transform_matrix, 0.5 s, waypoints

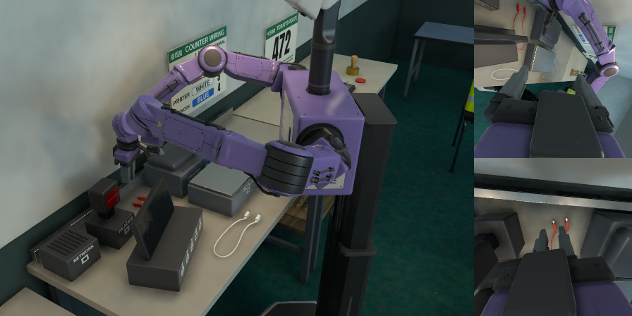R 639 -125 122, 11 -3 -99, -28 -96 0, 24. L 476 117 420, -3 -79 -61, -22 -59 77, 94. Base. Camera 323 1187 992, -3 -85 -52, -100 3 1
right matrix: 0.953 -0.281 0.109 0.639 -0.279 -0.960 -0.035 -0.125 0.114 0.003 -0.993 0.122; gripper: 0.024
left matrix: 0.975 -0.219 -0.032 0.476 -0.159 -0.593 -0.789 0.117 0.154 0.775 -0.613 0.420; gripper: 0.094
base: 0.000 0.000 0.000

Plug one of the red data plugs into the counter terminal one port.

right matrix: 0.951 -0.285 0.117 0.647 -0.283 -0.959 -0.034 -0.126 0.122 0.000 -0.992 0.017
